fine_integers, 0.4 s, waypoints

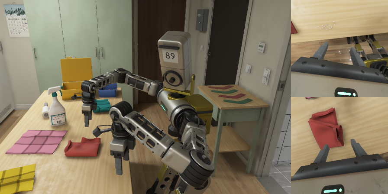R 502 -169 148, 9 -2 -100, -18 -98 0, 70. L 359 330 222, 0 1 -100, -40 -92 -1, 70. Base. Camera 415 982 746, -19 -91 -37, -98 20 1
50228,-16904,14771,31136,-2846,1375,7013,35867,32986,22177,-30700,6407,-5,6957,0,0,0

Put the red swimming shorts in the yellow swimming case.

50852,-14948,14054,31015,-2827,1124,7013,35871,32938,22197,-30698,6407,-4,6957,0,-1,3
